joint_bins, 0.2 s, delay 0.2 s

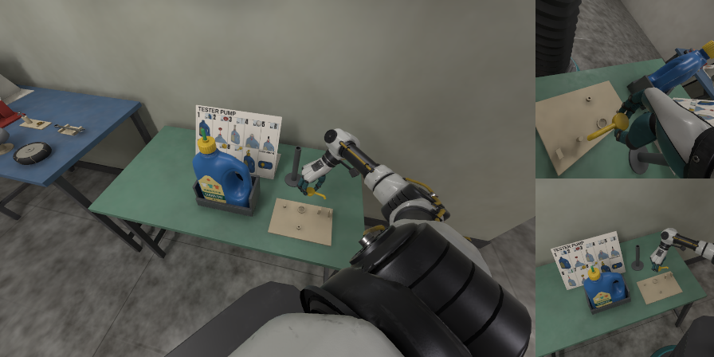R joints 7 54 74 90 -83 -85, 363 -488 142, 0 0 -100, 35 94 0, 27, tips 15 25 124, 24 68 125, 6 66 125, -9 41 57, -22 41 51. Torso joints 405. Base. Head -36 49. Camera 57 -53 804, 52 -39 -76, -59 -81 0

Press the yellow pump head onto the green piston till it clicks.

146 113 134 102 129 167 31 129 129 127 128 128 128 128 128 128 128 129 128 128 128 128 128 128 128 128 128 128
